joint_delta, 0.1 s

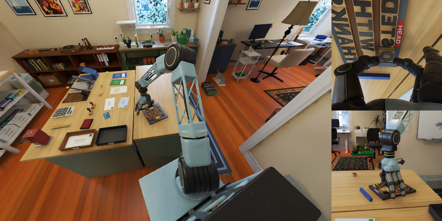R joints 21 50 31 94 -33 46 -68, 777 -4 53, 0 0 -100, -5 100 0, 32, tips 0 -29 158, 30 101 173, 0 25 160, -30 100 174. Torso joints 555. Camera 11 167 845, 60 -31 -74, -45 -89 0

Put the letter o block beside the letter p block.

R503500501499500501496485t500503498i500500500m500494498r500501500
